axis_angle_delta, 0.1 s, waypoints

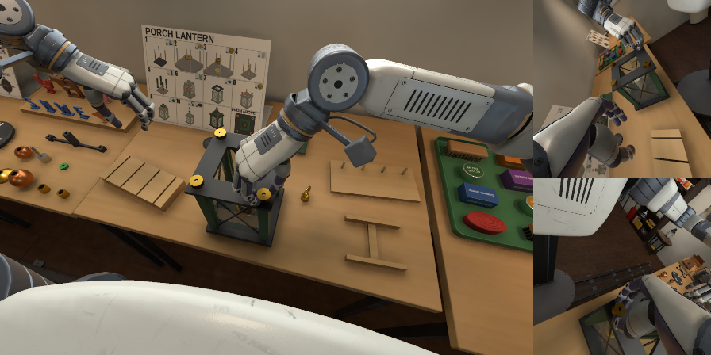R 332 72 985, 1 -1 -100, -56 83 -1, 18, tips 14 31 124, 24 64 125, 6 63 124, -10 40 65, -21 39 59. L 425 392 1004, 0 0 -100, -25 97 0, 44, tips 15 -17 124, 24 -77 125, 6 -76 125, -10 -40 66, -21 -39 59. Base. Head 14 55. Camera 120 15 1348, 56 14 -82, 24 -97 0

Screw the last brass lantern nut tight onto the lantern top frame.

right position: -0.1 0.2 0.1; rotation: 0.02 0.00 -1.00 41.4; gripper: 0.3; thumb: 0.2 1.0 -0.2; index: -0.1 -0.8 -0.2; middle: 0.0 -0.3 -0.1; ring: 0.0 0.0 -0.4; little: 0.1 0.0 -0.4
left position: 0.0 0.2 -0.2; rotation: 0.01 0.12 -0.99 0.6; gripper: 4.4; thumb: 0.0 0.0 0.0; index: 0.0 0.0 0.0; middle: 0.0 0.0 0.0; ring: 0.0 0.0 0.0; little: 0.0 0.0 0.0
base: 0.0 0.0 0.1
head: 0.7 -0.2
